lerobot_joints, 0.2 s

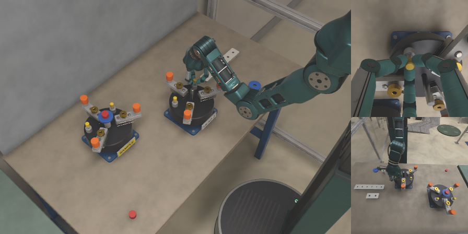R joints 9 26 105 -20 -97 -156, 524 -110 129, -2 1 -100, -74 67 3, 8, tips 0 -12 151, 12 7 151, -10 6 152. Torso joints 692. Camera 120 824 1221, 28 -53 -80, -88 -48 1
{"j1.pos": 9.5, "j2.pos": 26.2, "j3.pos": 105.0, "j4.pos": -19.9, "j5.pos": -97.0, "j6.pos": -156.3, "grip.pos": 6, "thumb_x.pos": 0.0, "thumb_y.pos": -12.4, "thumb_z.pos": 151.4, "index_x.pos": 11.5, "index_y.pos": 6.6, "index_z.pos": 151.4, "middle_x.pos": -9.9, "middle_y.pos": 5.7, "middle_z.pos": 151.9, "t1.pos": 692.4}

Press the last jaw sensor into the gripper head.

{"j1.pos": 9.6, "j2.pos": 25.9, "j3.pos": 104.2, "j4.pos": -19.7, "j5.pos": -96.0, "j6.pos": -156.0, "grip.pos": 7, "thumb_x.pos": 0.0, "thumb_y.pos": 6.9, "thumb_z.pos": 140.2, "index_x.pos": -13.5, "index_y.pos": -9.9, "index_z.pos": 131.9, "middle_x.pos": 14.1, "middle_y.pos": -9.3, "middle_z.pos": 133.9, "t1.pos": 692.3}
